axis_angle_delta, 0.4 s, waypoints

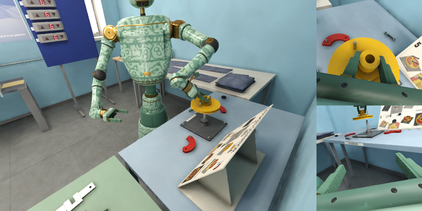R 386 -164 43, 15 99 -7, 99 -14 7, 110. L 436 371 178, -1 81 -59, 100 0 -2, 39. Base. Camera 1210 148 590, -86 -7 -50, -4 100 -7

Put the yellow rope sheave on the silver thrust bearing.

right position: -0.1 -0.1 0.0; rotation: 0.75 -0.63 0.20 0.1
left position: 2.8 -0.7 -0.1; rotation: 0.79 -0.43 0.43 0.8; gripper: 2.9
base: 0.0 0.0 0.0
